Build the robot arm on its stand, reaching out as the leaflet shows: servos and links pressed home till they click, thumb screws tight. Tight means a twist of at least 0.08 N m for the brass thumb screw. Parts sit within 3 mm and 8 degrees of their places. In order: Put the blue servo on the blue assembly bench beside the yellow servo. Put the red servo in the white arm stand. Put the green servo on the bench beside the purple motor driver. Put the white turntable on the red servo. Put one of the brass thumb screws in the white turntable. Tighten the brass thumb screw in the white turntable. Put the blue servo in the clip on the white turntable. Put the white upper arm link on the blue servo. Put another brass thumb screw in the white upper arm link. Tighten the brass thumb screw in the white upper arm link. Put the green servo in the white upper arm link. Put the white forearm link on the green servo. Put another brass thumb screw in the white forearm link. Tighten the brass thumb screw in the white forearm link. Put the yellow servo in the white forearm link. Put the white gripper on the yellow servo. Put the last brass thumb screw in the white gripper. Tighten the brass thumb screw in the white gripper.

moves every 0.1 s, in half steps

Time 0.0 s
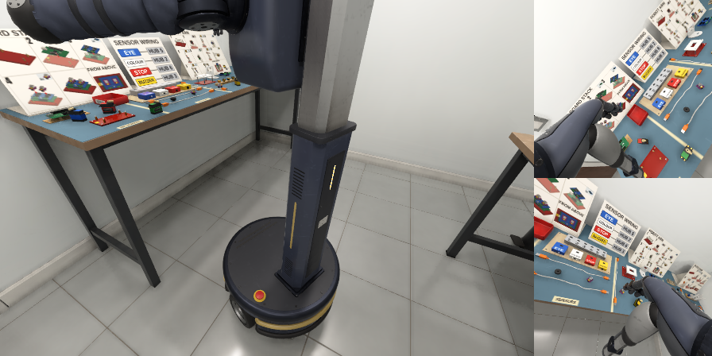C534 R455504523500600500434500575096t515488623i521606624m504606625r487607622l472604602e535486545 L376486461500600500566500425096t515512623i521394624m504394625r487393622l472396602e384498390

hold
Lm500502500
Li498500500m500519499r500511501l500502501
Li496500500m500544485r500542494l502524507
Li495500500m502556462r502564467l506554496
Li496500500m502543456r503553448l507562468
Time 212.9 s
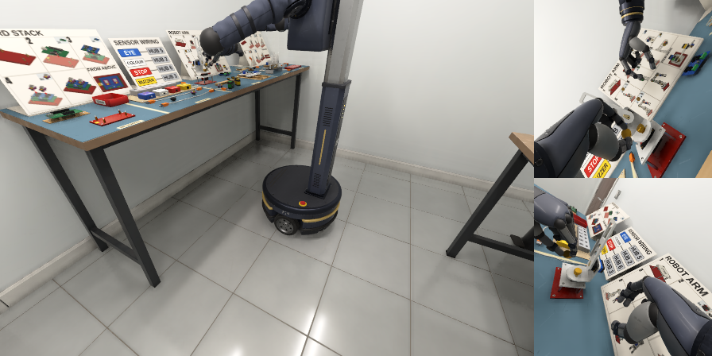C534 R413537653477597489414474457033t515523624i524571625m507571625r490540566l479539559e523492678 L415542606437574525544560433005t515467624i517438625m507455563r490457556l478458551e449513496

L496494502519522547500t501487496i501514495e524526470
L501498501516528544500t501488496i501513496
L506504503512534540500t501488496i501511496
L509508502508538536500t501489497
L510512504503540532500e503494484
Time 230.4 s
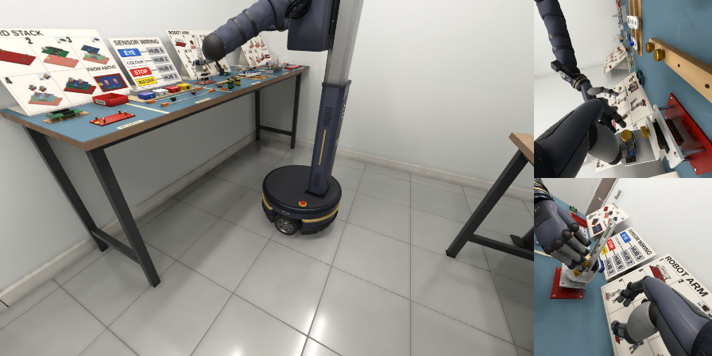C534 R413537653477597489414474457033t515523624i524571625m507571625r490540566l479539559e523492679 L409543615427542553455528415014t515474624i516432625m506457574r490460566l479461559e451516494

L497504492599500447500
R500500497 L495506488586498456500t500501500
L497506489547498478500i500504500
R500500500 L500500500499498504500t500499500i500501500
L502496510448500531500t501486497i501511497m500500499r500500498l500500499
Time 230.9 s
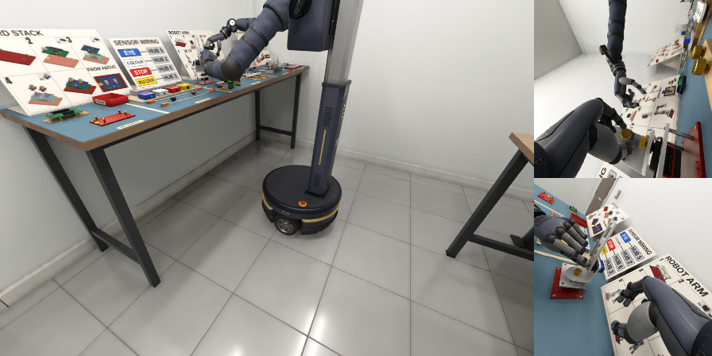C534 R413537653477597489414474457033t515523624i524571625m507571625r490540566l479539559e523492678 L409543614435531569467570437012t515473624i515436625m506457574r490460566l479461560e466534495

R501500501 L503496511415502547500t503472491i504523491m500500497r500500497l501500497
L503496506404500553500t504465484i506531484e408376503
L504496504404500553500t502471488i504523490m500500497r500500497e418378534
L506498505401502553500t500475490i503521491m500500497r500500497l501500498
L507500507399500552500t500476491i502520492m500500497l501500498
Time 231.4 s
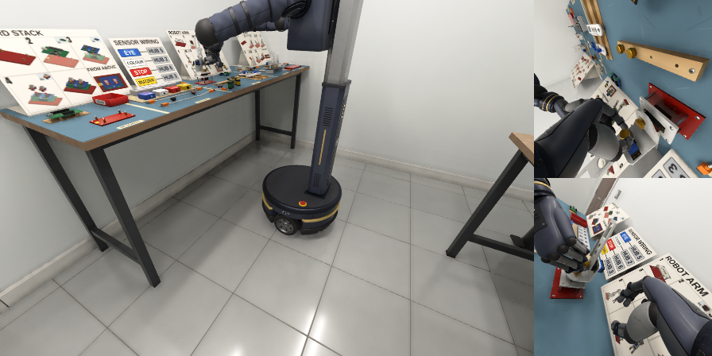C534 R413537653477597489414474457033t515523624i524571625m507571625r490540566l479539559e523492679 L409544615413539531455466417004t517467624i515440624m506457569r490460562l479461556e445505501

L506502508398500553500t501478492i502519492m500500497r500500497l500500498
L505502507410500546500t500486495i502513495m500500499r500500499
L506498505450500525500t500497499i500503499m500500501r500500501l500500501
L503498503499500499500t500501500i499499500m500500502
L501496499551498471500t499502500i500498500
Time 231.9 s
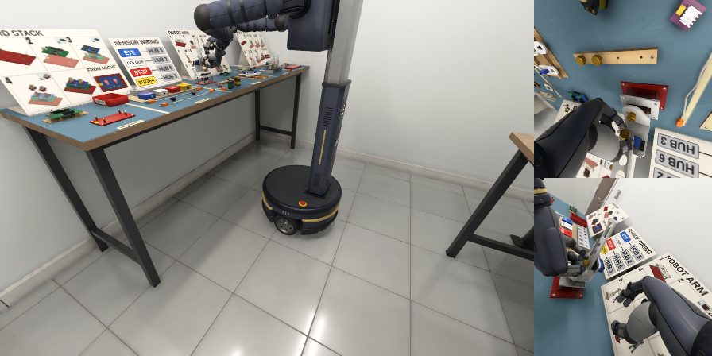C534 R413537653477597489414474457033t515523624i524571625m507571625r490540566l479539559e523492678 L409544615406529516467427441007t518469624i515438624m507457569r490460562l479461556e440493520

L501494496587498452500t499503500i500497500
L500496492601500445500
L497498492603500445500
L495502493603500445500i500501500
L495504493602500444500t499497500i500501501m500500505r500500504l500500504
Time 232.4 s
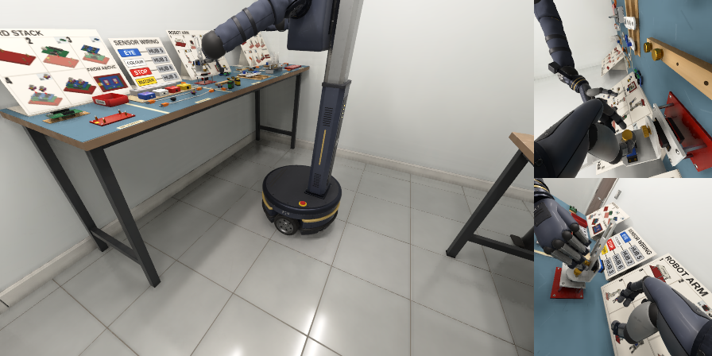C534 R413537653477597489414474457033t515523624i524571625m507571625r490540566l479539559e523492679 L409543615426542552454525415011t516473624i516436624m507457570r490460562l479461556e451514494

R500500500 L495508490601500445500t499500500
L495510488590498454500i500502501
L497508492553498475500t500494499i500504499m500500501r500499501l500500501
L499504499504498498500t501483496i502514495m500500497r500499498l500500498
L500500506452500527500t502475492i503521491r500500497
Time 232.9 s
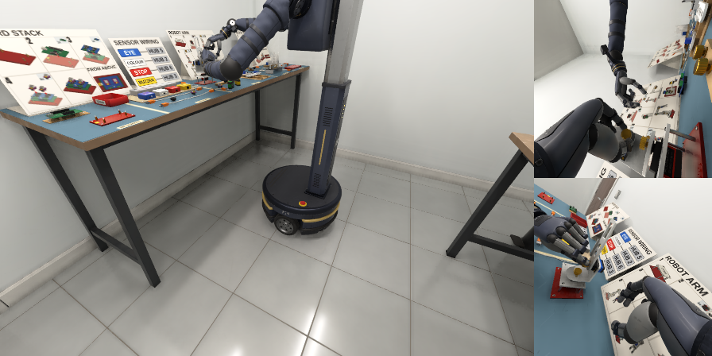C534 R413537653477597489414474457033t515523624i524571625m507571625r490540566l479539559e523492678 L409543615434532568464566434006t515469624i516439625m507457573r490460565l479461559e466534495

L503498508416500545500t502478492m500500497r500500497l501500497
L505498510405500552500m500500497r500500497l501499497e414384503
L505498510405500552500i503518493m500500497r500500497e420384532
R502500504 L506502508402502552500t502480493m500500497r500500497l500500498e431394564
L505504507398500553500m500500497r500500497l500500498
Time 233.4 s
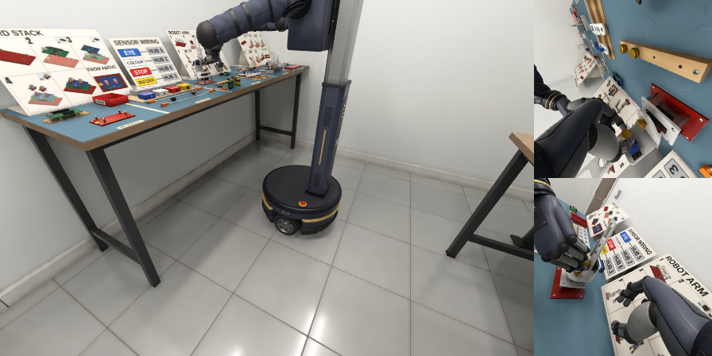C534 R413537653477597489414474457033t515523624i524571625m507571625r490540566l479539559e523492678 L409543615416541536453479414005t515468624i516440624m507456569r490460561l479460555e445506500

L505506507398500553500t502481494i503517494m500500497l500500498
L503506506409500547500t501487496i502511496m500500498
R499500499 L501502501446500527500t500496499i500503499m500500501r500500501l500500501
L500500500482498508500t500501500i500499500m500500502
Lt500503500i500499500
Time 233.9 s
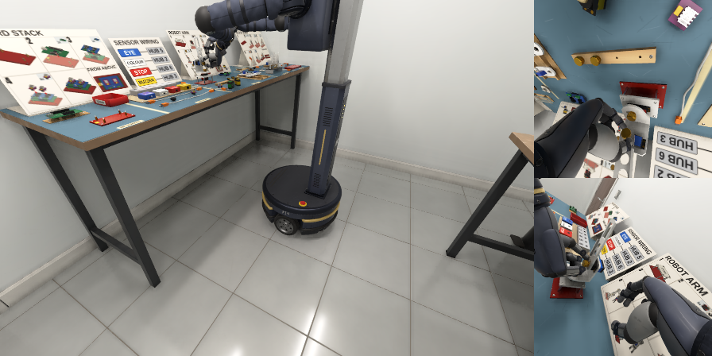C534 R413537653477597489414474457033t515523624i524571625m507571625r490540566l479539559e523492678 L409543615404525514471420447007t515469624i515437625m507456568r491460560l479460555e440495521

Lt500504500i500498500
R501500501 L501502501500500497500
hold
Lt500502500
L500498500510500495500i500499500m500500502r500500502l500500502
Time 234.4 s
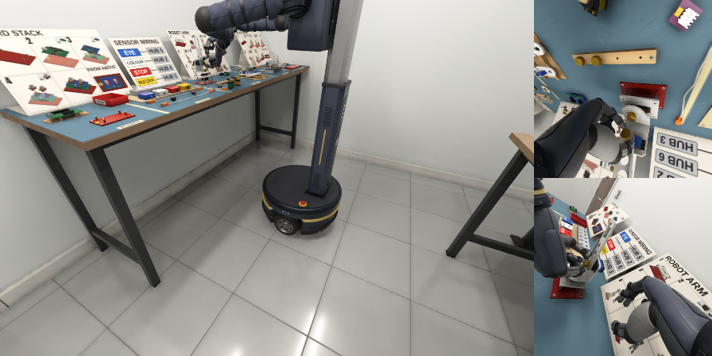C534 R413537653477597489414474457033t515523624i524571625m507571625r490540566l479539559e523492678 L409543615405527514470421446012t515473624i515435625m507456568r491460560l479460555e440495522

L500498497547500475500i500498500m500501503
L498498493584500455500m499501504
L497496489599500447500t500501501i500498501r500500502l500500502
L495496490601500445500m499500502
L495498493601500445500m500499502r500500502
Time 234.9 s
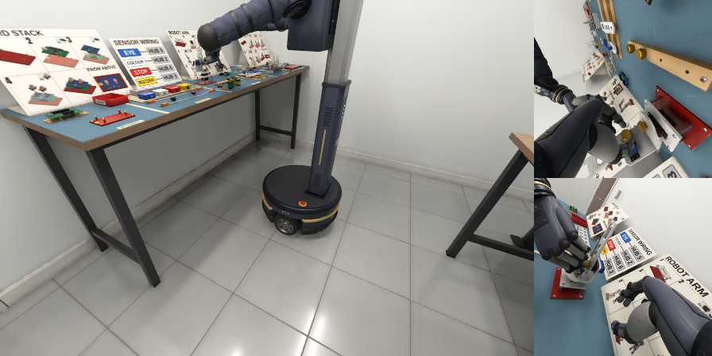C534 R413537653477597489414474457033t515523624i524571625m507571625r490540566l479539559e523492678 L409543615421544543453501412014t515474625i515432626m506457572r491460563l478460558e447509498

L495500493602500447500t500495500i500505500m500499502r499500503l501501502
L495504490602500447500t500496500i500504500
L495508488592498451500t501488497i501512497m500500499r500500501l501501500
R499500499 L497506492555498472500t502477492i503522492m500500497r500500497l500500497
L499502499510498498500t503471489i505527488l501500497
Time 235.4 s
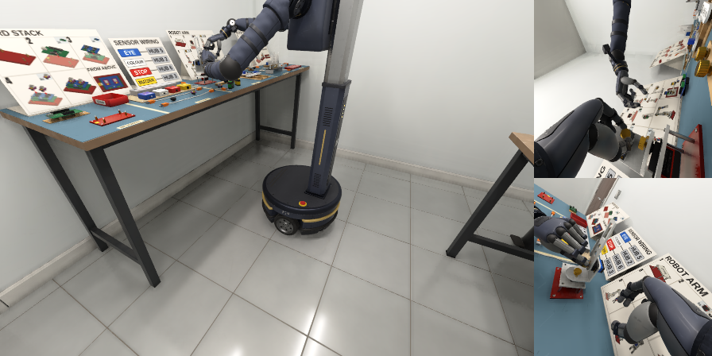C534 R413537653477597489414474457033t515523624i524571625m507571625r490540566l479539559e523492678 L409544614436530570468573439004t515467623i515438625m506457572r490460564l479461558e465533495

L502496504457500526500t502482494i503519493m500500497r500500497
L503494508419500545500m500500497r500500497l501499498
R503500500 L503496511405500552500t502483494m500500497l500500498
R501500501 L505498510405500552500t500485495i502514495m500500497r500500497l500500498e414374530
L505500510402500552500t500486496i502512496m500500497r500500497l500500498e427382560
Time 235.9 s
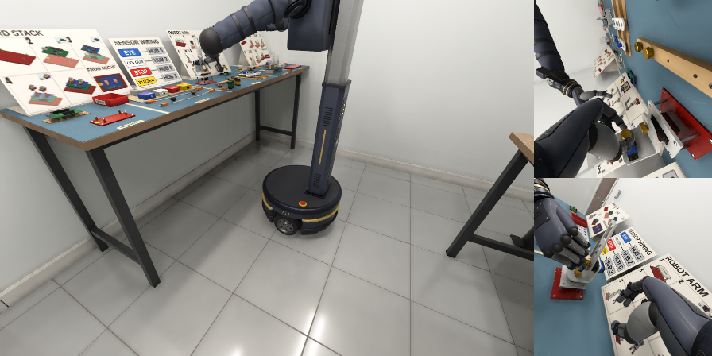C534 R413537653477597489414474457033t515523624i524571625m507571625r490540566l479539559e523492678 L409543615421542544453503412005t516468624i516439625m506456568r490460560l479461555e449512496

R500500503 L505504507398502553500t499488496i502511496m500500497l500499498e442398591
L505506507398502553500i502510497m500500497r500499498l500499498e461418615
L503506506405500549500t499491498i501508498e478436626
L503502503441500530500t500497499i500503499m500500501r500500501l500501500
R499500499 L501500499485498505500t501501500i499500500l500501501
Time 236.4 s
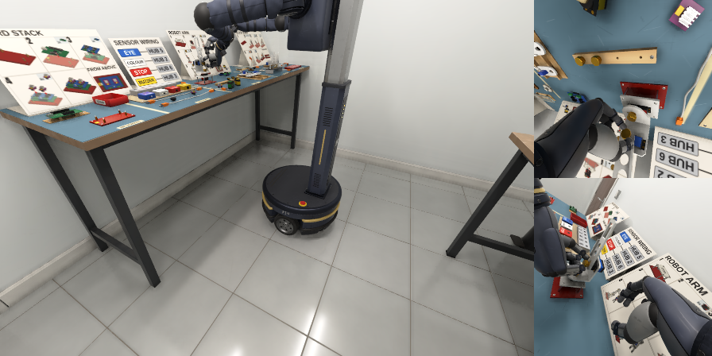C534 R414537653477597489414474457033t515523624i524571625m507571625r490540566l479539559e523492679 L409543615404526514471421446006t516468624i515438625m506456565r490460558l478460553e440492521

L500498497538498475500t501503500i500499500
R500498497 L498496496581500455500t500504500i500498500
L497496492599500447500t500503500i500497500
L497498492602500444500
L497500494601502445500m500500501
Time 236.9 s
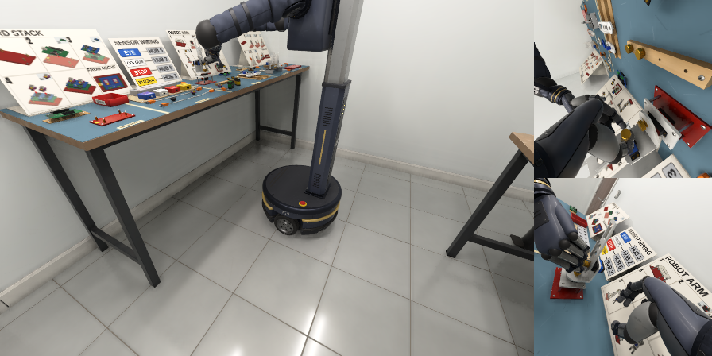C534 R413537653477597489414474457033t515523624i524571625m507571625r490540566l479539559e523492678 L409543615420544542453498412012t516473624i515435625m506456566r490460559l478461553e446506498

L498502496598502448500t499497500i500503500m500500508r500500507l501500506
L498504493599500447500t499496499i500504499
L495508490598498448500t501484496i502515496m500500504r500499504l500500503
R500500497 L495508490564496468500t503472490i504525489m500500497r500499498l500499498
R500500500 L498504496519498493500t504469487i505528486m500500497
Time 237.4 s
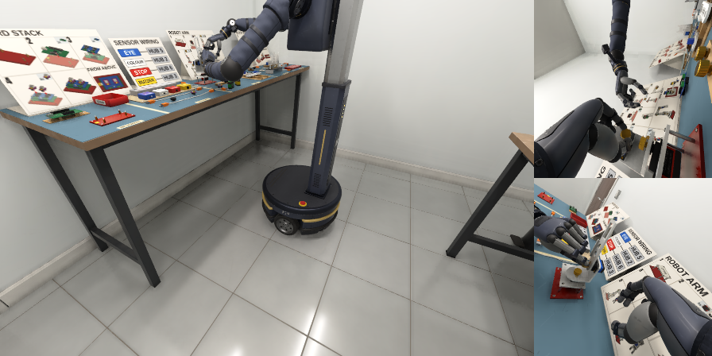C534 R413537653477597489414474457033t515523624i524571625m507571625r490540566l479539559e523492678 L409543614435530570468573439004t514467623i516439624m507456571r491459564l479460557e466534495

L502498504468500520500t504473489i505528487m500500497r500500497
L503496508424500542500m500500497r499500497l500499498
L503496508406500550500t504475490i504525489l500499498e411382495
L505500510404500553500t504477492i503522491m500500497r500500497l500499498e412374523
R502502504 L505502510401502553500t503480493i502519492m500500497r500499497l500499498e423382555
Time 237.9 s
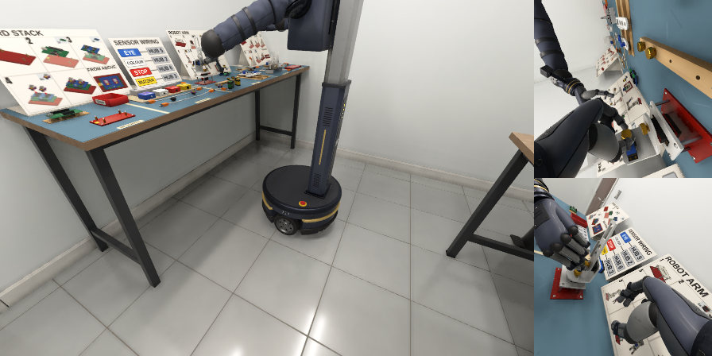C534 R413537653477597489414474457033t515523624i524571625m507571625r490540566l479539559e523492678 L409543615419541542453496412004t514467623i524440625m507456567r490460559l478459554e450513495

L503504508399502552500t502482494i500516494m500500497l500499498
L505510507398500550500t505483494i494519492m500500497r500499498l500499498
R499500501 L505506507401500550500t506484495i501517494
L502502504432500533500t501493498i503507498m500499500l500501500
R500500500 L500502500474500511500t498500500i502500500m500500502r500500501l500501501
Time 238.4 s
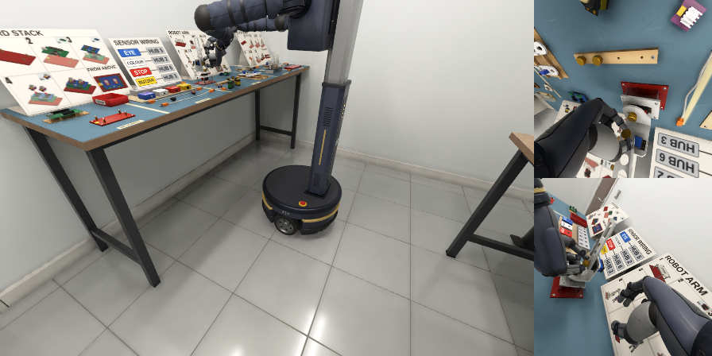C534 R414537654477597489414474457033t515523624i524571625m507571625r490540566l479539559e523492678 L409543615404526514471421447006t516468624i517439625m507456564r490458557l478458552e440494521

Lt497501499i501498500
Lt497502499i501497500
Li501498500
hold
L502500504t501503500m500500501r500501501l500500501
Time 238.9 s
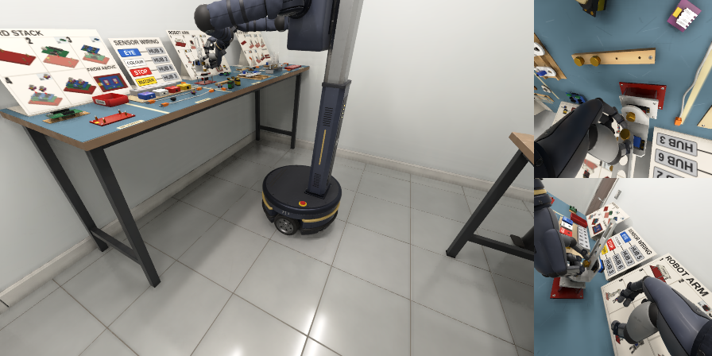C534 R413537653477597489414474457033t515523624i524571625m507571625r490540566l479539559e523492678 L409544615405526514470420447010t512470623i518435625m507456566r490459558l478459553e440493521

Lt502503501i499499500m500500504r500500503l501501503
L501498499515500492500t502503501i498498500m500500506r500500504l500501503
L500496497554500470500i497498500m500500506r500500504l500500503
L497496494588498453500t501501501i498498500r500500503l501502503
L495496490601498445500m499500502l501501503
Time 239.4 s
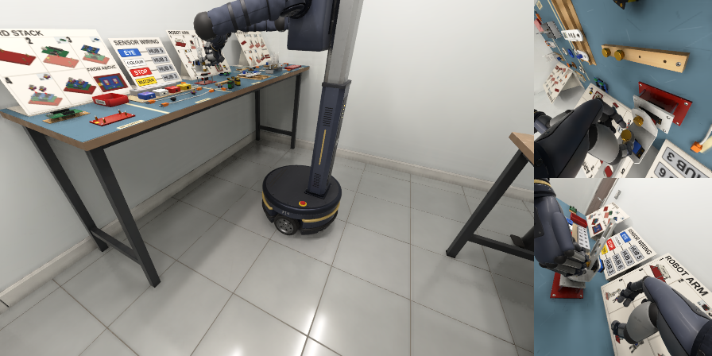C534 R413537653477597489414474457033t515523624i524571625m507571625r490540566l479539559e523492678 L409544615411538525458452423014t514474624i516433625m507457573r490459563l478460557e442500508

L495496490602500447500r500500502l501501503
L495496493602500447500m500500501r500500502
R502500504 L498502493602502447500t500494500i499504500m500500501r500501502
L495506490602500447500
R499500499 L494508489586498456500t501499500i500504500
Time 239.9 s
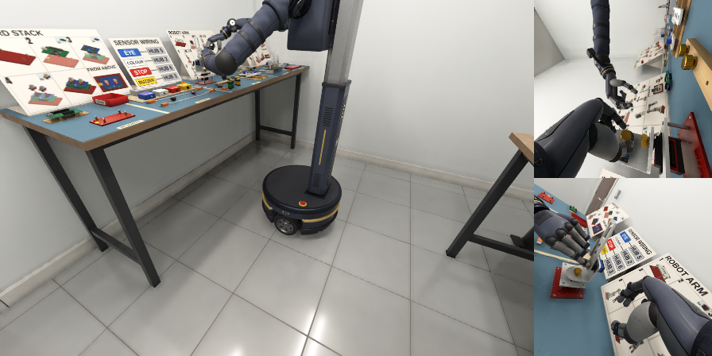C534 R413537653477597489414474457033t515523624i524571625m507571625r490540566l479539559e523492679 L409543615434534567464564432009t514470625i515435625m506457574r490460566l479461560e461528494

L497504492547498478500t501498499i500501499
R500500500 L500500500499498504500t501490498i501509498m500500499r500500499l500500499
L502496507448500531500t501482495i502516495m500500497r500500497l500500497
L503494511415502547500t502474490i504525490
R501500501 L505496510405500552500t503471488i505525489m500500497r500500497l501500497e411380506
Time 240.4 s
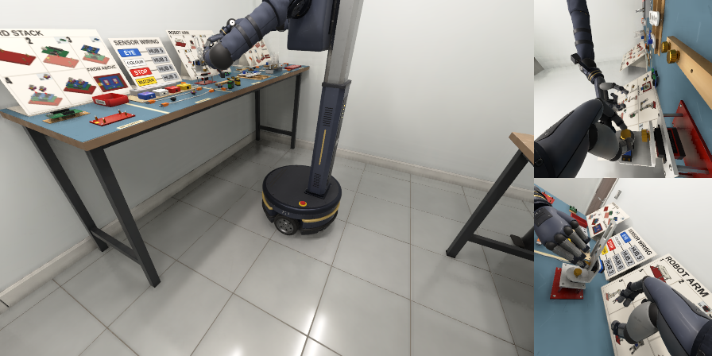C534 R413537653477597489414474457033t515523624i524571625m507571625r490540566l479539559e523492678 L409543615429539558456540419005t516468624i516440624m506457572r490460564l479461557e457523493

L503498508404500553500t502476491i504519493m500500497r500500497l501499498e421386537
L505502510399502552500t500480493i503517494m500500497l501499498e431394567
L506504508398502553500t500482494i503514495m500500497r500500497l500500498e445408596
L505506507398500553500t500485495i501512496m500500497r500500497l500500498
L503506506410500546500t500491497i501508497m500500499r500500499
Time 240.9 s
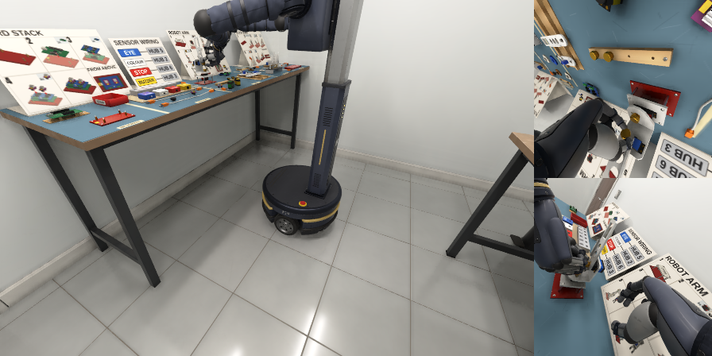C534 R413537653477597489414474457033t515523624i524571625m507571625r490540566l479539559e523492678 L409543615408533520463438431005t516467624i516439625m506456567r491460560l479460554e441498513

L503502503449500524500t500498499i500502499m500500501r500500501l500500501
L501500501499500499500t500501500i500499500m500500502
R498498496 L501498496550498472500t500502500i500498500
L500498494585498453500t500503500i500497500
L497498492599500447500t500503500i500497500
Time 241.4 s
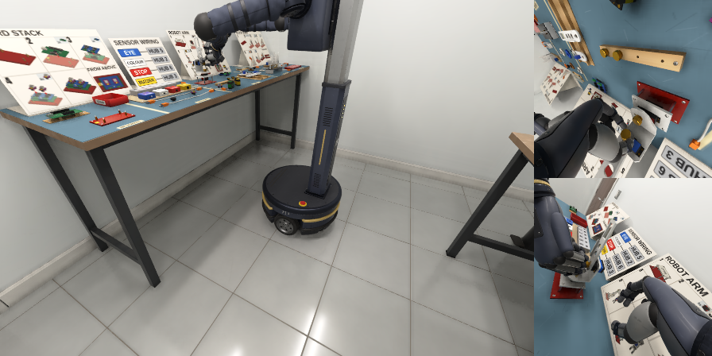C534 R413537653477597489414474457033t515523624i524571625m507571625r490540566l479539559e523492678 L409543615410537524459450424009t516470624i516436625m506456569r491460561l479460555e442500509

R501500501 L497498494602502444500
L497500494602502444500t500503500m500500502r500500502l500500502
L497502494603500445500t499496500i499502500m500500506r499500505l500501505
L495506490602498447500
R499500499 L494508486590498454500t499500500
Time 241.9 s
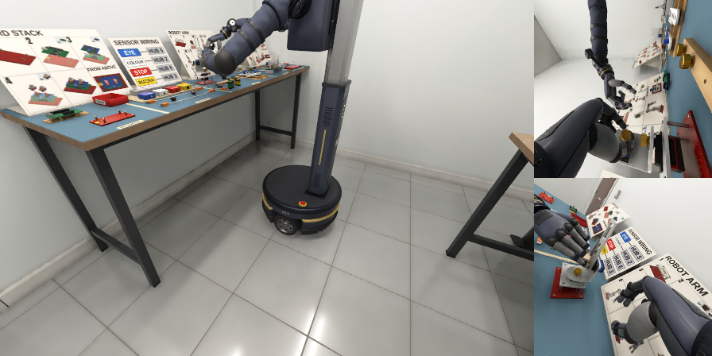C534 R413537653477597489414474457033t515523624i524571625m507571625r490540566l479539559e523492679 L409543615434535566463562431009t515470624i515436625m506457574r490460565l478461559e460528493

L495506490553498475500t500502500i500503501
L499502499503498500500t501495499i501504499m500500499l501500499
L502498507452500527500t502483495i502514495m500500497r500499498l501499498
L505496510417502547500t503472490i504524490r500500497l501500497
L503496508405500552500t502476491i503520492m500500497l501500497e414382503
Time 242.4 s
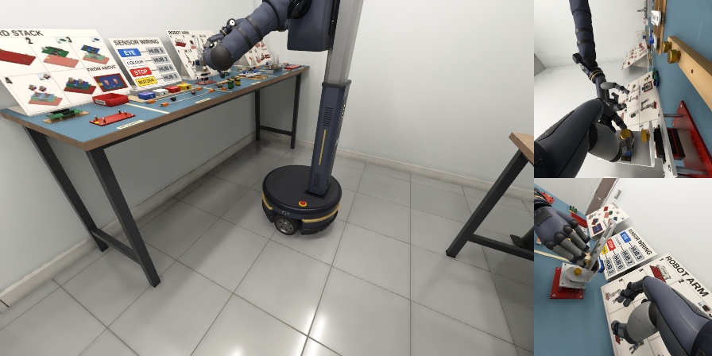C534 R413537653477597489414474457033t515523624i524571625m507571625r490540566l479539559e523492678 L408543615427540555455532417005t516467623i516439624m507456572r490460563l479461558e457524493

R501500501 L506498508404500553500t502474490i504522491m500500497r500500497l501500497e415374534
L506500508401502553500m500500497r500500497e427380563
L505502507399500552500t502475490i504521491m500500497l500500498e444398595
L505504507399500552500t501478491i503519492m500500497r500499497l500500498
L505504507408500549500t500485495i502513495m500500498r500500498
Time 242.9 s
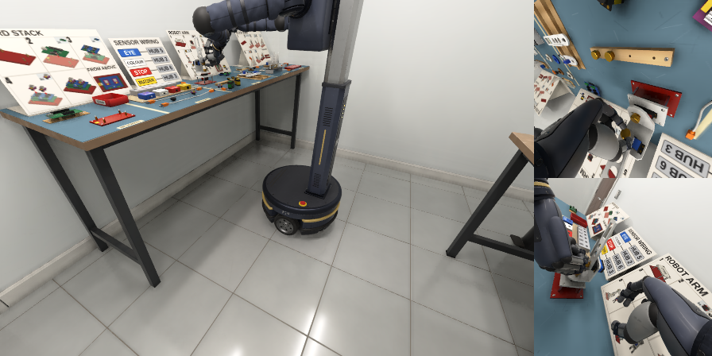C534 R413537653477597489414474457033t515523624i524571625m507571625r490540566l479539559e523492678 L409543615408533521462440430004t516467624i516439624m507456568r490460560l479461554e440496512

L503502503445500528500t500496499i500504499m500500501r500500501l501500500
Lt500501500i500499500m500500502l500500501
L501500501t500503500i500499500
Lt500504500i500498500l500500501
Lt500503500
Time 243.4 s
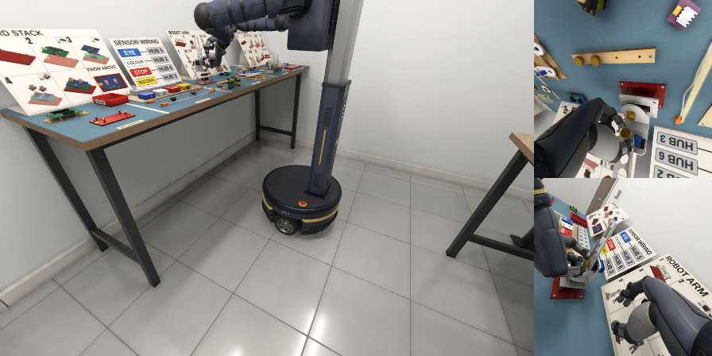C534 R413537653477597489414474457033t515523624i524571625m507571625r490540566l479539559e523492678 L409543615404526514471420447009t516470624i515435625m507456569r490460561l478461555e440492522

hold
hold
L501500499507500495500t500502500m500500502r500500502l501500501
L500500497543498477500i500499500l500500502
L498498493580498456500t499503501i500498501r500500502
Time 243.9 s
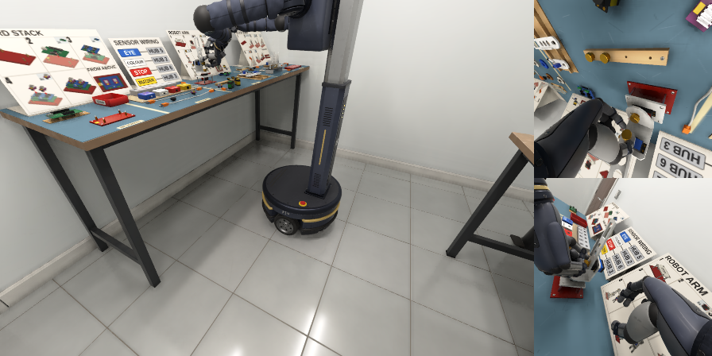C534 R413537653477597489414474457033t515523624i524571625m507571625r490540566l479539559e523492678 L409544616408534520463438431012t516473624i515434625m507456571r490460563l479461557e440494517

L497494489596500447500m499500502r500500502l500500502
R500498497 L495494490601500445500m499500502r500500502
L495496493602500447500r500500502l501500502
L498500493601500448500t500495500i500504500m500500502r500500502
L497504492598500448500t500494499i500505499
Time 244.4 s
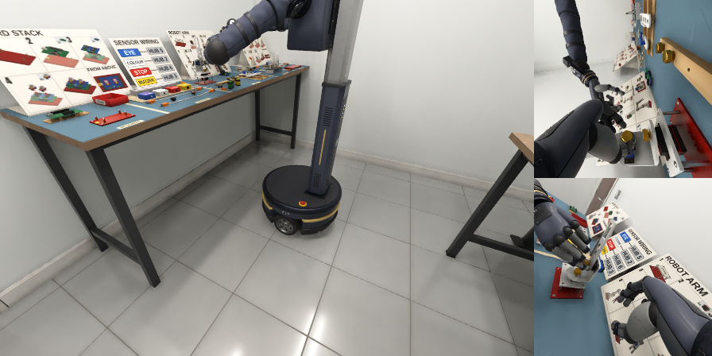C534 R413537653477597489414474457033t515523624i524571625m507571625r490540566l479539559e523492678 L409543615429540558457540419013t515473625i516434626m506457573r490460566l479461559e454520493

L494508489595500451500t501483495i502516495m500500499r500499499l500500499
R499500499 L495506490564498468500t503471489i504526489m500500497r500500497l500500497
L498502496519498491500t504470487i505526487
L502498504466500520500t504473489i505527488m500500497r500500497
L505494507423500544500m500500497r500500497l501499498
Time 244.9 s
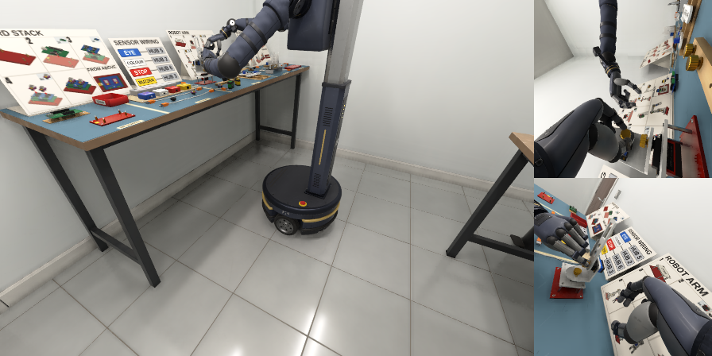C534 R413537653477597489414474457033t515523624i524571625m507571625r490540566l479539559e523492678 L409543615432536564461556427004t514467623i516440624m506456570r490460562l479461556e464531494

R503498500 L505494510408500551500t505474490i505525489m500500497l501499498e411384495
L505498510405500552500t504477491i504521491m500500497r500500497l501499498e413378524
L505502507402502552500t503480493i503517493m500500497l500500498e425384553
L505504507399502552500t501483494i501515494m500500497r500499497l500500498
L505508507398500553500t503483495m500500497l500500498
